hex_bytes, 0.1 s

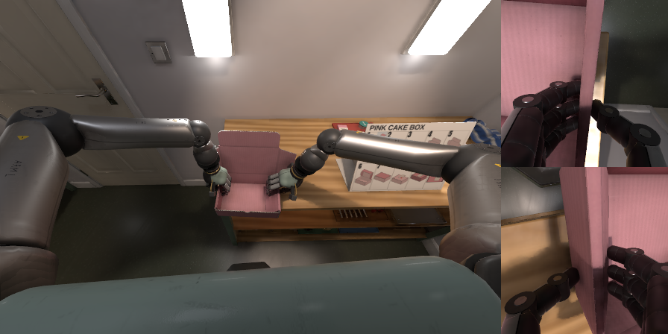R 114 635 336, -35 93 2, -93 -35 5, 29, tips 0 -14 143, 23 32 146, 0 32 146, -23 32 146. L -127 639 347, 7 100 0, -100 7 5, 4, tips 0 12 144, 23 -9 146, 0 -9 146, -23 -9 146. Base. Head -4 54. Camera 1501, 0 81 59, 100 0 0

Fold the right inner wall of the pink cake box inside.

800800800800800800FFF800800800800800800800800800800800800800800800800800800FFF800800800800800800800800800800800800800800800800800
